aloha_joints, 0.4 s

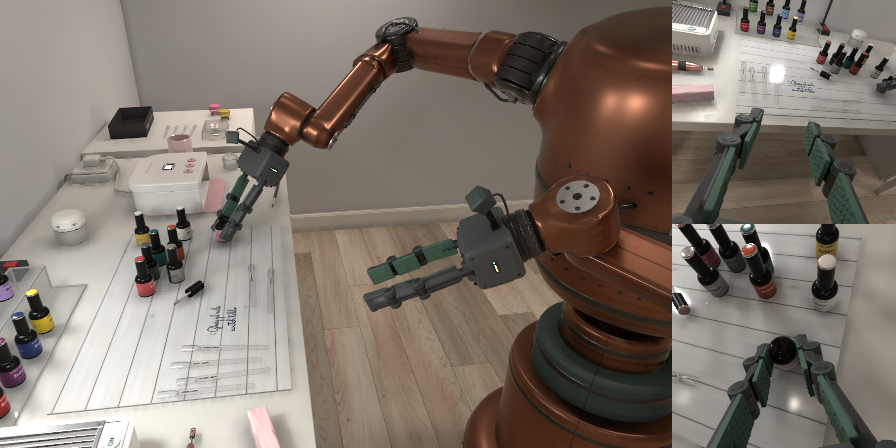R joints -53 75 35 120 52 -35 -139, 433 -695 36, 61 -18 -77, -29 -96 0, 28. L joints 75 26 -79 120 13 -54 66, 523 -256 129, 44 -77 -47, -87 -50 0, 50. Torso joints 260. Camera 1014 41 532, -70 -54 -48, -61 79 0
[1.301, 0.453, -1.382, 2.086, 0.223, -0.940, 1.146, 0.36, -0.921, 1.315, 0.608, 2.100, 0.909, -0.619, -2.424, 0.20, 0.260]

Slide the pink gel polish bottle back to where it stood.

[1.301, 0.453, -1.382, 2.086, 0.223, -0.940, 1.146, 0.36, -0.911, 1.315, 0.592, 2.093, 0.900, -0.613, -2.421, 0.00, 0.260]
